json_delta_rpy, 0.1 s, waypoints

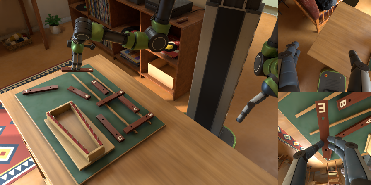R 394 -599 101, 22 -17 -96, 61 79 0, 8, tips 0 -10 145, 12 16 147, -12 16 147. L 491 260 237, 59 6 -81, 10 -100 0, 126, tips 0 75 145, 12 -74 147, -12 -74 147. Base. Camera 1075 168 752, -66 -38 -65, -50 86 0

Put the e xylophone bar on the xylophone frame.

{"right": {"position": {"x": 35.5, "y": 21.7, "z": 20.3}, "rotation": {"roll": 2.4, "pitch": -16.6, "yaw": -20.5}, "grip": 0.00, "thumb": {"thumb_x": 0.0, "thumb_y": 28.2, "thumb_z": -18.1}, "index": {"index_x": 0.0, "index_y": -25.8, "index_z": -12.5}, "middle": {"middle_x": 0.0, "middle_y": -25.7, "middle_z": -12.5}}, "left": {"position": {"x": -0.3, "y": -0.4, "z": 0.3}}, "base": {"forward": 0.2, "left": 0.2, "turn_left": 0.0}}
